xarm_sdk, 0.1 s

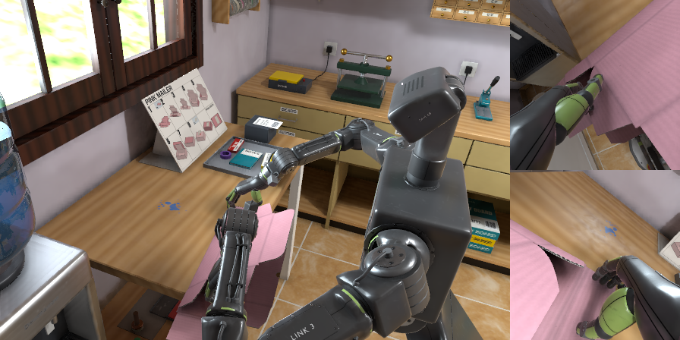R 477 -219 839, 0 14 -99, 99 14 2, 70, tips 14 5 125, 21 89 126, 4 90 125, -12 90 122, -27 91 109. L 339 150 904, -49 -10 -87, -87 -5 49, 0, tips 64 -96 79, 23 -80 104, 5 -84 111, -13 -79 106, -31 -69 91. Base. Camera 114 782 1644, 27 -81 -52, -94 -35 5
right.set_servo_cartesian([477.1, -218.7, 838.6, 178.6, -8.1, 98.3])
right.set_gripper_position(617)
right.move_thumb(14.4, 4.7, 124.9)
right.move_index(21.3, 89.0, 125.8)
right.move_middle(3.9, 89.8, 125.4)
right.move_ring(-12.4, 89.9, 121.7)
right.move_little(-27.3, 90.6, 108.7)
left.set_servo_cartesian([338.7, 150.3, 904.2, 150.3, -3.5, -84.8])
left.set_gripper_position(0)
left.move_thumb(64.4, -95.7, 79.5)
left.move_index(22.9, -79.6, 104.4)
left.move_middle(4.6, -84.2, 111.2)
left.move_ring(-13.2, -78.5, 105.8)
left.move_little(-31.4, -68.9, 90.7)
base.move(0.0, 0.0, 0.0)

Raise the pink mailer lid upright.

right.set_servo_cartesian([475.9, -219.6, 834.4, 178.9, -8.1, 98.2])
right.set_gripper_position(634)
right.move_thumb(15.0, 3.6, 124.9)
right.move_index(21.2, 88.9, 125.8)
right.move_middle(4.0, 92.1, 125.5)
right.move_ring(-12.4, 90.0, 121.7)
right.move_little(-27.3, 92.2, 108.1)
left.set_servo_cartesian([352.6, 150.3, 923.8, 154.2, -3.9, -85.1])
left.set_gripper_position(4)
left.move_thumb(64.4, -95.8, 78.7)
left.move_index(23.0, -80.9, 104.8)
left.move_middle(4.5, -83.4, 111.7)
base.move(-0.1, 0.1, 0.0)
